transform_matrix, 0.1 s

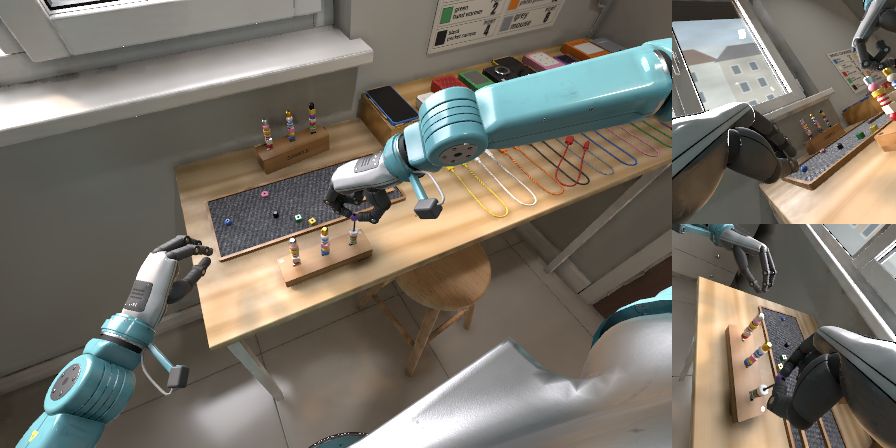R 441 -225 97, 0 0 -100, 77 64 0, 2, tips 18 34 107, 19 57 108, 6 44 64. L 519 21 55, 50 -64 -59, -54 30 -79, 2, tips 15 -38 124, 21 -55 125, 4 -56 125. Base. Camera 166 -36 523, 52 -29 -80, -49 -87 0
right matrix: -0.643 0.765 -0.001 0.441 0.765 0.643 0.005 -0.225 0.004 0.002 -1.000 0.097; gripper: 0.002; thumb: 0.018 0.034 0.107; index: 0.019 0.057 0.108; middle: 0.006 0.044 0.064
left matrix: -0.680 -0.541 0.495 0.519 -0.707 0.302 -0.640 0.021 0.197 -0.785 -0.587 0.055; gripper: 0.002; thumb: 0.015 -0.038 0.124; index: 0.021 -0.055 0.125; middle: 0.004 -0.056 0.125
base: 0.000 0.000 0.000

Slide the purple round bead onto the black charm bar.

right matrix: -0.644 0.765 -0.001 0.442 0.765 0.644 0.004 -0.225 0.004 0.002 -1.000 0.094; gripper: 0.001; thumb: 0.019 0.038 0.105; index: 0.019 0.054 0.107; middle: 0.006 0.045 0.064
left index: 0.021 -0.056 0.125
